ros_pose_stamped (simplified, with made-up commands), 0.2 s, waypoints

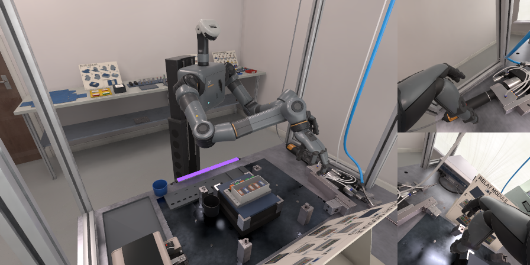R 682 -252 215, 1 0 -100, 87 -49 0, 78, tips 17 -1 124, 28 94 125, 6 94 125, -13 40 67. L 632 72 182, 20 -16 -97, -62 -78 0, 92, tips 17 6 123, 29 -101 125, 6 -104 125, -18 -104 121. Base. Camera 684 -999 692, -50 73 -47, 83 55 -3
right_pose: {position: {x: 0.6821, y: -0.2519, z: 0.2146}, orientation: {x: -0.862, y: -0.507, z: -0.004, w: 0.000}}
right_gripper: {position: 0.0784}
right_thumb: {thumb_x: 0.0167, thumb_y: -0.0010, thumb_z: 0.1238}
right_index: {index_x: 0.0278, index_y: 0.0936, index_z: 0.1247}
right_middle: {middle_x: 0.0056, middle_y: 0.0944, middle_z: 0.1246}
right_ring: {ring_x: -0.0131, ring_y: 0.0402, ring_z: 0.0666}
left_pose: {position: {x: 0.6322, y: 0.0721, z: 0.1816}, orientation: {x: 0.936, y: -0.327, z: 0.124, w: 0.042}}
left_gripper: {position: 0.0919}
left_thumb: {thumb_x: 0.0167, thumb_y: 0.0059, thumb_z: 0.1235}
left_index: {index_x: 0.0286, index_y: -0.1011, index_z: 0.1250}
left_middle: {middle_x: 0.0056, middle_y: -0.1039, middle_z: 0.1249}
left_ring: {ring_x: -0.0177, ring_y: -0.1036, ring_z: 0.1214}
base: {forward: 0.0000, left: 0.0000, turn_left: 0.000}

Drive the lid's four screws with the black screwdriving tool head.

right_pose: {position: {x: 0.6826, y: -0.2519, z: 0.2147}, orientation: {x: -0.860, y: -0.511, z: -0.004, w: -0.001}}
right_gripper: {position: 0.0775}
right_thumb: {thumb_x: 0.0169, thumb_y: -0.0002, thumb_z: 0.1238}
right_index: {index_x: 0.0281, index_y: 0.0937, index_z: 0.1246}
right_middle: {middle_x: 0.0056, middle_y: 0.0946, middle_z: 0.1246}
right_ring: {ring_x: -0.0132, ring_y: 0.0402, ring_z: 0.0667}
left_pose: {position: {x: 0.6738, y: 0.0636, z: 0.1116}, orientation: {x: 0.934, y: -0.333, z: 0.126, w: 0.042}}
left_gripper: {position: 0.0657}
left_thumb: {thumb_x: 0.0168, thumb_y: -0.0070, thumb_z: 0.1241}
left_index: {index_x: 0.0278, index_y: -0.0899, index_z: 0.1252}
left_middle: {middle_x: 0.0056, middle_y: -0.0861, middle_z: 0.1248}
left_ring: {ring_x: -0.0160, ring_y: -0.0857, ring_z: 0.1214}
